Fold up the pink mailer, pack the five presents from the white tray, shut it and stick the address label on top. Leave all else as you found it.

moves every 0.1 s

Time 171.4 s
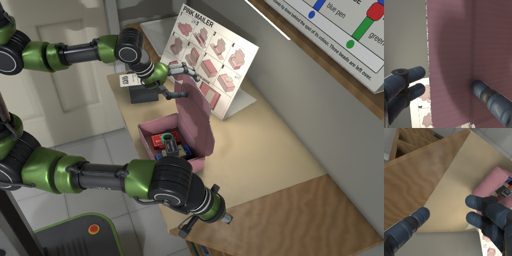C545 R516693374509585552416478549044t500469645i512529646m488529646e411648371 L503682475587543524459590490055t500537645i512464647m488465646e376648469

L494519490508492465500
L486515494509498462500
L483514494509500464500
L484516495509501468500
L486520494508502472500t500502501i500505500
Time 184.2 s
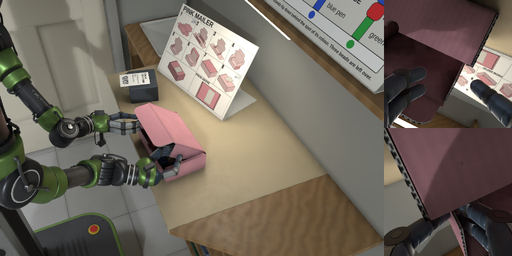C545 R494720436575510565440471574000t500495644i512508646m488512646e415647359 L455716471597515519477533591054t500536645i512466647m488465647e356646481

L461453450478514515500
L470448447471510520500
L481445444464505526500
L501447447458499529500
L525452453454494530500
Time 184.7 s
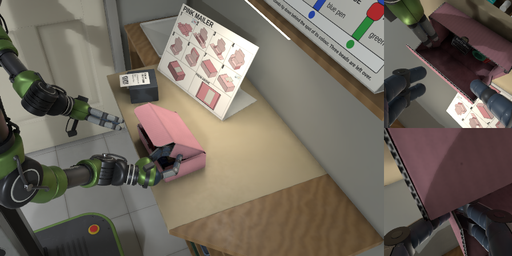C545 R494720436575510565440471574000t500495644i512508646m488512646e415647359 L447698451588547499468563571054t500536645i512466647m488465647e345639498

L547460464454491527500
L565470478458491521500
L572481491464493515500
L570491500471495510500
L557502505478497507500
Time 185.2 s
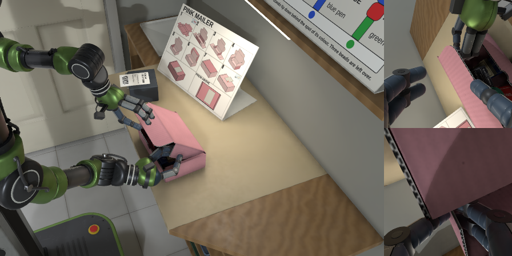C545 R494720436575510565440471574000t500495644i512508646m488512646e415647359 L471690444576562478444578529054t500536645i512466647m488465647e353646475

L536514505486498504500
L517521503
L504518501
L500510500499500500500
hold
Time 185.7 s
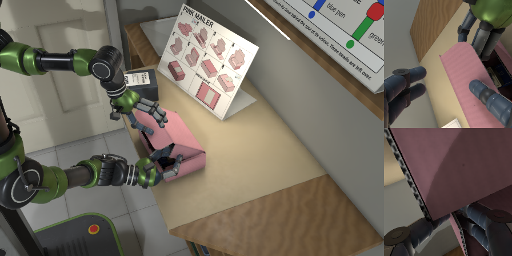C545 R494720436575510565440471574000t500495644i512508646m488512646e415647359 L477696445574562474442579521052t500535645i512466647m488465647e361647471

hold
Lt500502501
Lt500503501
hold
Rt500512495i500482490
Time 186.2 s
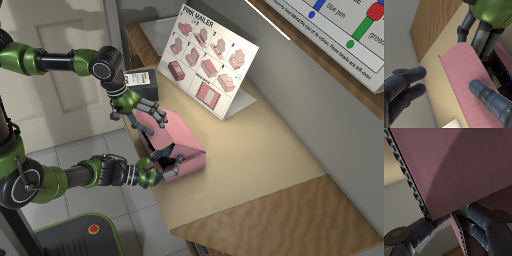C545 R494720436575510565440471574000t500495644i512507646m488512646e415647359 L477696445574562473442579521052t500535646i512466647m488465647e361647471

Rt500509496i500487493m500488495 Lt500504500
Rt500503499i500495498m500496499
Rt500499500i500501500m500501500
Rt500498500i500502500m500502500
Rt500497500i500503500m500503500 Lt500504501
Rt500496500i500504500m500504500
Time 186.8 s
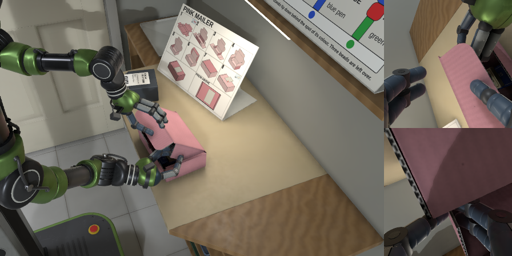C545 R494720436575510565440471574004t500491645i512510646m488515646e415647359 L478696445574562473442579521054t500537646i512466647m488465647e361647471

Rt500486500i500510500m500510500
Rt500485500m500507500
Rt500486500i500507500m500503500
Rt500496500m500499500 Lt500502500
R498499498t500501500 Lt500501500
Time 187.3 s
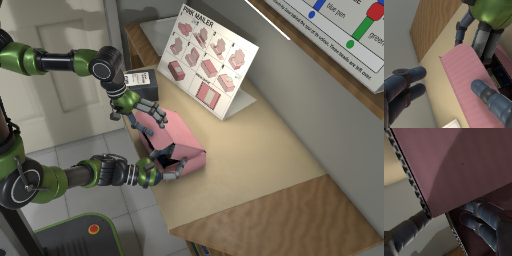C545 R494720436575510565440471574027t500476645i512519646m488521647e415647359 L477696445574562473442579521055t500537646i512466647m488465647e361647471

R490499491i500501500
R480499482
R471499476
R471499471498501501500
R487500462489505508500 Lt500501500
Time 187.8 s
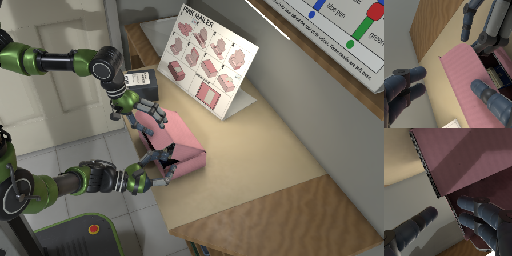C545 R486720428575512565440471575025t500478645i512520646m488520646e413646351 L477696445574562473442579521055t500537646i512466647m488465647e361647471

R509500455480510516500
R526500463474509526500 Lt500500499
R535499478474506532500
R539499497477501537500
R541499510479498540500
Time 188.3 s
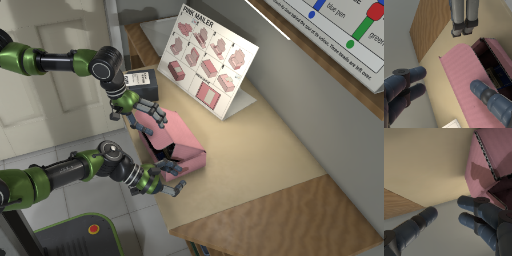C545 R495721417570552548456479587025t500478645i512520646m488520646e403644347 L477696445574562473442579521054t500536645i512466647m488465647e361647471

R544499519480496542500
R545500524481494544500 Lt500501501
R547504529485491544500
R550509535491487543500
R550513538498484537500
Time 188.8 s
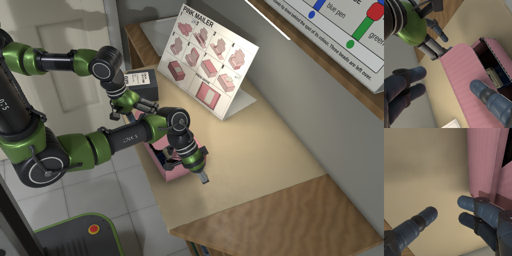C545 R515724428519592534460475588025t500478645i512520646m488520646e425648373 L477696445574562473442579521053t500536645i512466647m488465647e361647471

R548515539504482531500 L500500500t500502500
R541516540508483525500
R524512545509486519500
R506508550507489514500
R486504553
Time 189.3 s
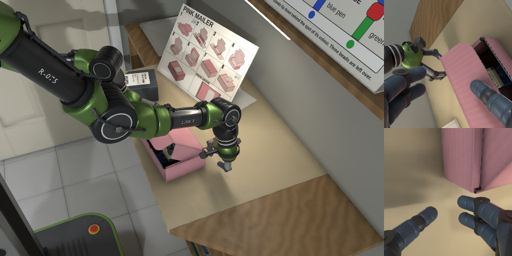C545 R525730447483589542454455576025t500478645i512520646m488520646e459636393 L478696445574562474442579521054t500536645i512466647m488465647e361647471

R474501551 L499501500500500500500
R468500543501499501500 L501508501501500503500
R470500533 L504514502502500506500t500502501
R479500520 L508519503504500509500t500502501
R489500510 L511520504505500511500
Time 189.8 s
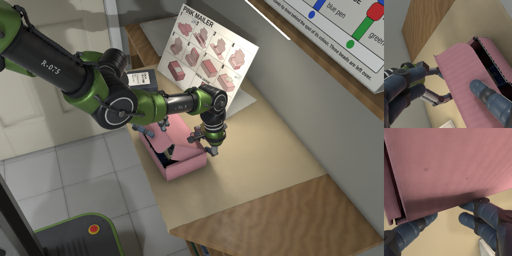C545 R515730461481588543453453575024t500478645i512519646m488520646e459633401 L479700446570567475437574522053t500536646i512466647m488465647e365648470

L514519504506500514500
L516519504507500517500
Ri500502501 L517518504508500521500t500502500
L517516504509500522500t500502500
Ri500503501 L513510503507500516500
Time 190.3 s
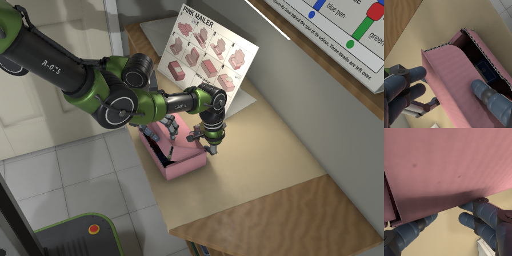C545 R515730462480588543454453575024t500478645i512519646m488520646e459633402 L484707447553583481422556527055t500537646i512466647m488465647e383647467

L507507501
L501508500
L497512499501500501500
L495516498t500499500
L495518498
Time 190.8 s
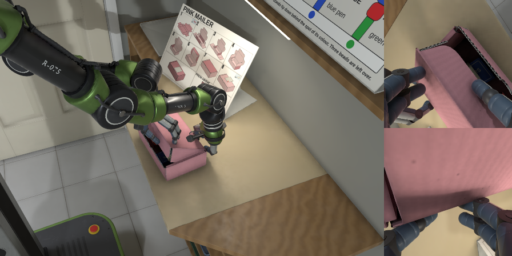C545 R515730462480588543454453575024t500478645i512519647m488520646e458633402 L484712447545588484417548529056t500538646i512465647m488465647e389647466

Ri500503500 L494519497t500498500
L495517497t500496500i500504500m500503500
L496512498t500494499i500506499m500505499
Ri500503501
hold
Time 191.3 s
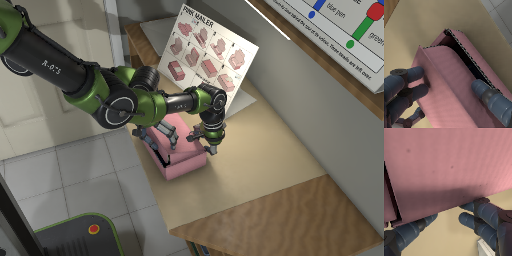C545 R515730462480588543454453575024t500478645i512519646m488520646e459633402 L483717447546587484417549529054t500538645i512463646m488469646e388647466

Lm500501500
Ri500503501 Li500506500
hold
Ri500503501 L499500499501499502500
L498497497504493511500
L497495495506488517500t500497500i500505500m500499501
R498500499 L498495495505489515500
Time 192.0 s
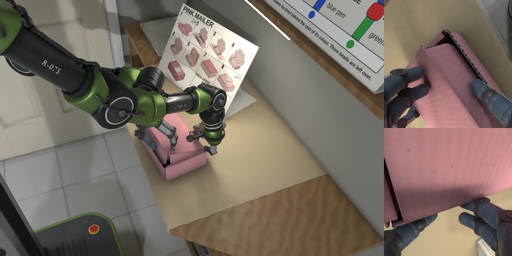C545 R515730462480588543454453575025t500478645i512521647m488520646e458633402 L482717446537592490411539523053t500536645i512463647m488469646e392646465

L498497497t500499500i500504500m500498500
Li500503500m500498500
L498500500501499502500i500502500
Ri500501500 Lt500501500m500498500
Li500502500
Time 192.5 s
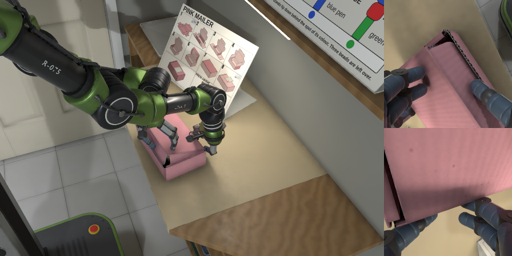C545 R514730462480588543454453575025t500478645i512522647m488520646e458633401 L482716446533594493408534520053t500536645i512464646m488467646e396645464

Ri500500499
hold
Ri500499499 L498500499500498500500t500499500
Ri500499500 L492502497500491497500i500503500m500501500
L487506496499484494500t500498500
Ri500498500 L483517495499481493500t500500501i500501500m500499500
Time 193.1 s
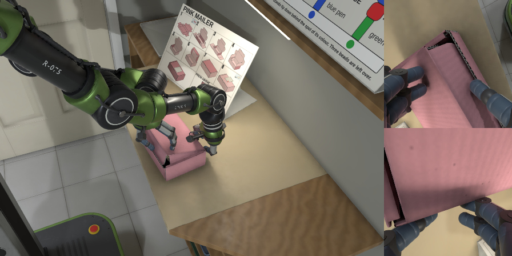C545 R514731462480588543454453575025t500478645i512521647m488520646e458633401 L480717445537593496408537511054t500535645i512462647m488467646e393646464

L483526495500482494500
L503495501500504501500t500501500i500504500
Li500505500m500499500
Ri500499500 L511482503500511504500
Li500501500
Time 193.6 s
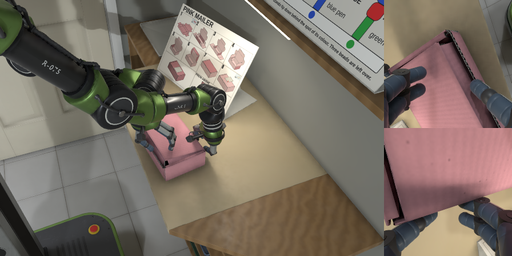C545 R515731462480588543454453575024t500478645i512520646m488520646e458633401 L480717445537593496408537511054t500536645i512466647m488465646e392646464

hold
L495505498500497499500i500499500
L487523495500490496500
Ri500501500 L482535493500485495500
L485530495500487496500
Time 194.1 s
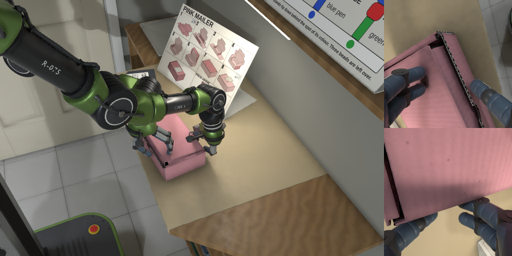C545 R514730462480588543453453575024t500478645i512520646m488520646e458633401 L478723444540592500408540502055t500536645i512463647m488465646e390646464

hold
L496507499
Li500503500m500502500
hold
Li500504499m500503500
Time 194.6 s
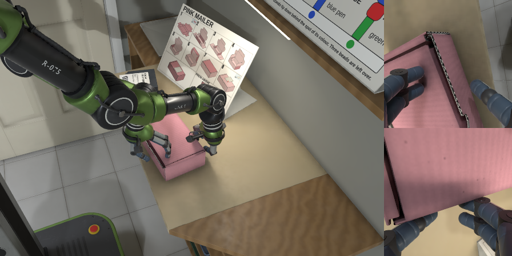C545 R514730462480588543453453575025t500478645i512520647m488520646e458633401 L476726443541591501409541498056t500536645i512463647m488463646e389647465

R504493496t500497500i500503500m500503500 L498493505499500499500t500493500i500508500m500507500
R516476488 L499475516496500496500t500488500i500512500m500512500
R521460484501500499500 L500460531492499492500i500512500m500512500
R509449491503498498500i500501500 L501456549488498486500t500496499i500503499m500503499
R488451505505496497500 L501461563485498482500t500493498i500505499m500505499
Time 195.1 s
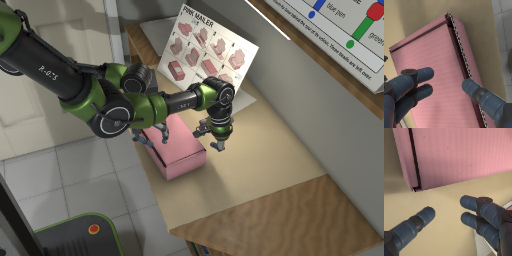C545 R520719458481588544452452574030t500476645i512523647m488523647e457636397 L477716453549587494413549493035t500526645i512474646m488474646e381648468

R466461523507493497500 L498467571485497479500t500491498i500507499m500507499
R459473531508493497500 L495470575487497478500t500500501i500501501m500500501
R468486525506494498500 L491473577490497477500t500499500i500501500m500501500
R482493513 L487476578493496477500t500504502i500499501m500499501
R493498504 L483480578496496477500t500502501
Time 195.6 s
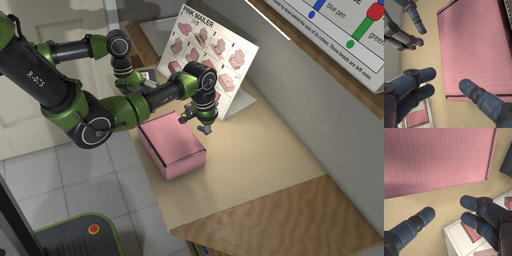C545 R508710467481585549446449567030t500476645i512523647m488523647e447641393 L474704483573566483431570480029t500523645i512477646m488477646e366648467

L479483578499495477500
L473486578502494478500
L466489577504493479500
L460494574506492480500
L456499570508491482500
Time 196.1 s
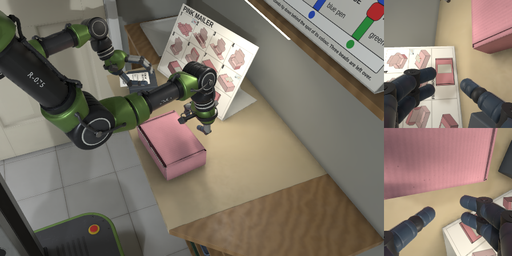C545 R508710467480585550446448566030t500476645i512523647m488523647e446641393 L464699510589545489453586478030t500524646i512477647m488477647e363647459

L452504565510491483500
L449508560511490485500
L445513555512489487500
L444517549512488490500
L444520542511488492500
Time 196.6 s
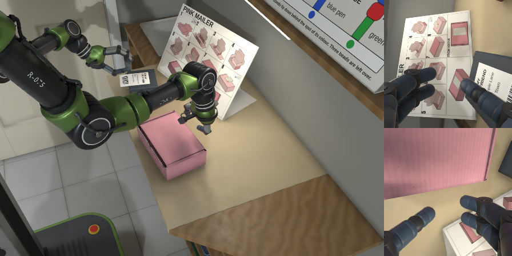C545 R508710467480585550446448566030t500476645i512523647m488523647e446641393 L442703536596525508476596488030t500524646i512477647m488477647e368647454

L447521536510489494500
L451521531509490495500
L459517525508491496500
L473512516
hold
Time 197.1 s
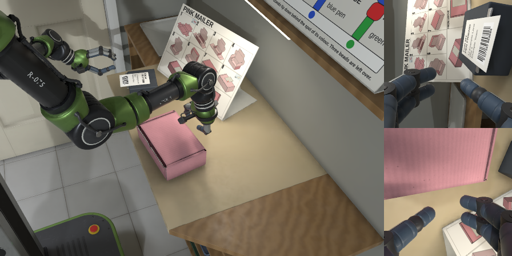C545 R508710467480585550446449566030t500476645i512523647m488523647e446641393 L425709547596518521483598496030t500524646i512477647m488477647e373647456

hold
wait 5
L500499499
hold
hold
B498498500
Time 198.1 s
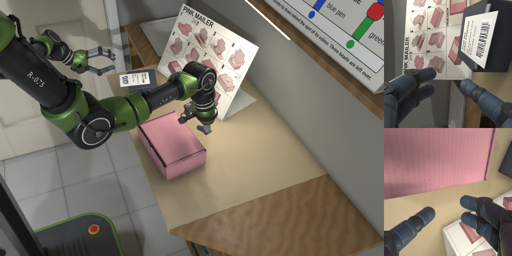C545 R508710467480585550446449566030t500476645i512523647m488523647e446641393 L425710547596518522483598496030t500524646i512477647m488477647e373647457

B491490500
B482478500
B475471500
R498497493 B475472500
B483481500
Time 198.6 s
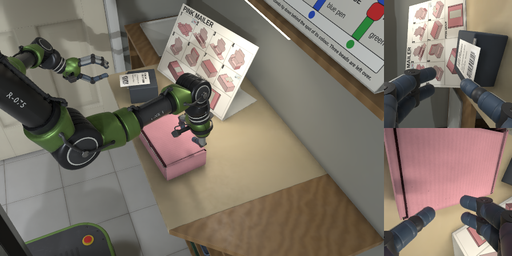C545 R503710451480584550446448566030t500476645i512523647m488523647e442641379 L420709531596517522483598497030t500524646i512477647m488477647e369647443

hold
hold
hold
hold
hold
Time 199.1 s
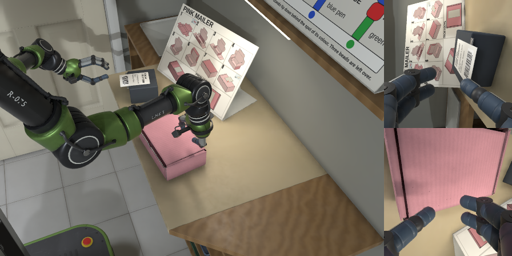C545 R504711453480585549446449567030t500476645i512523647m488523647e442641378 L421711533596518522482598495030t500524646i512477647m488477647e368647442

hold
hold
hold
hold
hold
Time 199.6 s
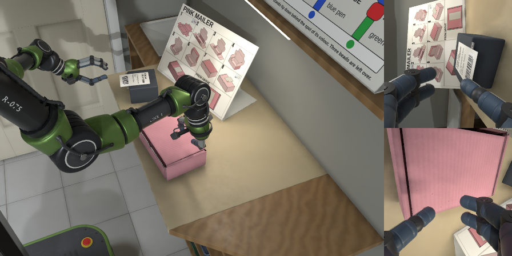C545 R503710451480585550446448566030t500476645i512523647m488523647e442641378 L420710531596518522483598496030t500524646i512477647m488477647e368647441

hold
hold
hold
L503511501
L509523504500501500500
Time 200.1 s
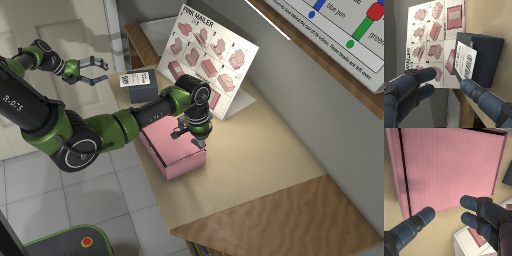C545 R503710451480585550445449566030t500476645i512523647m488523647e442641378 L421711532596518522483598496030t500524646i512477647m488477647e368647441

L515532507500502500500
L519533507
L524527507
L527519505
L528510504
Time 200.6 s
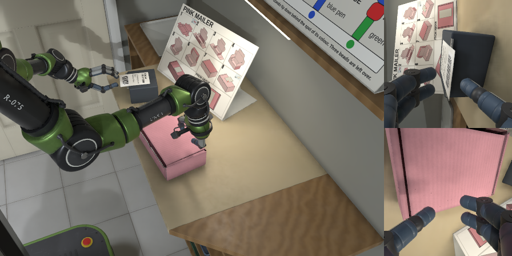C545 R503710452480585549446449566030t500476645i512523647m488523647e442641378 L429722535596517520483598496030t500524646i512477647m488477647e368648452

L525504502
L517501502
L509500500
hold
hold
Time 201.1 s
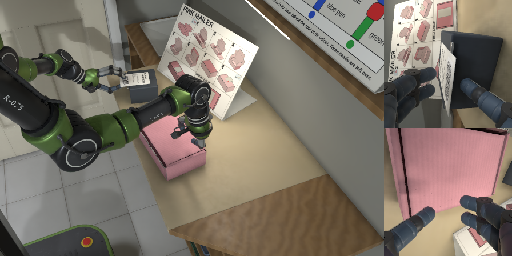C545 R503710452480585549446449566030t500476645i512523647m488523647e442641378 L435723536596518521483598496030t500524646i512477647m488477647e369648455

hold
Lt500495500i500505500m500505500
Lt500494500i500506500
Lm500506500
Lt500494500i500506500m500506500
Lt500494500i500506500m500506500
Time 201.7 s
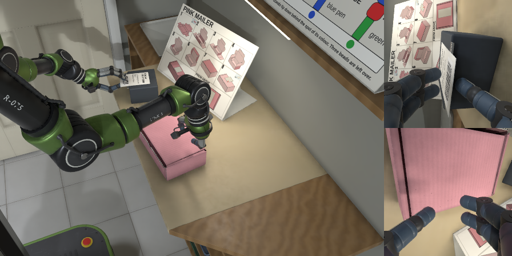C545 R503710452480585550446449566030t500476645i512523647m488523647e442641378 L435723536596518521483598496016t500517646i512484647m488484647e369648455

Lt500494500i500506500m500506500
Lt500494500i500506500m500506500
Lt500494500i500506500m500506500
Lt500494500i500506500m500506500
Lt500495500i500506500m500506500
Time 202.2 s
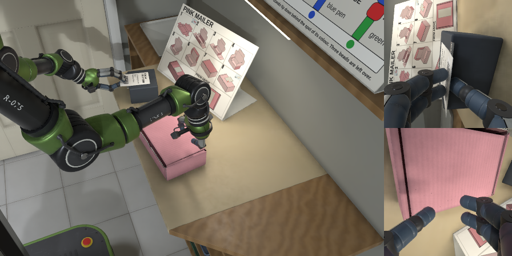C545 R503710452480585550446449566030t500476645i512523647m488523647e442641378 L435723536596518521483598496000t500508646i512492647m488492647e369648455

Lt500497499i500503499m500503499
Lt500494497i500505498m500504498
L499497499t500490494i500508495m500507496
L496488499t500489494m500508496
L492478499i500509496m500509496
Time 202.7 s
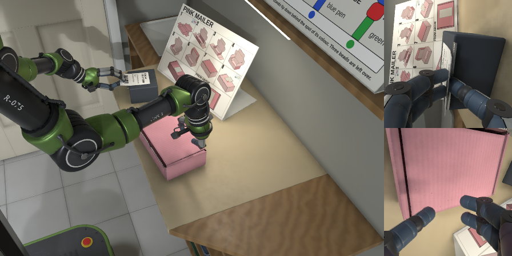C545 R504710452480585549446449566030t500476645i512523647m488523647e442641378 L435721536596518520483598496000t500506645i512493646m488493646e369648454

L486471498
L483468497t500491496
L482466496
L482464495
L481461495
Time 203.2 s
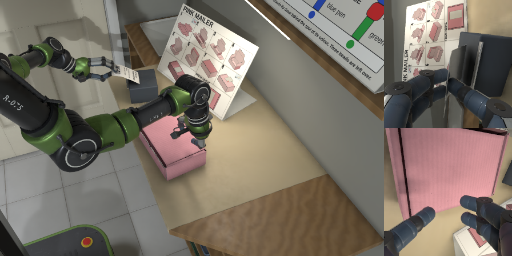C545 R503710452480585550446449566030t500476645i512523647m488523647e442641378 L428709535596518521482598496000t500506645i512493647m488493646e368648446

L481460496
L486469497
L491481498
hold
hold
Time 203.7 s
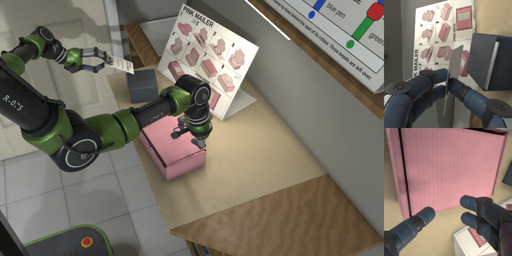C545 R503710451480585550446449566030t500476645i512523647m488523647e442641378 L424699534596518521482598496000t500506645i512493647m488493646e368647441

hold
hold
R500499499t500508500i500492500m500492500 L522501489498501504500
Rt500511500i500488500m500488500 L545501479496501509500
R501498499t500511500 L564501469495501513500
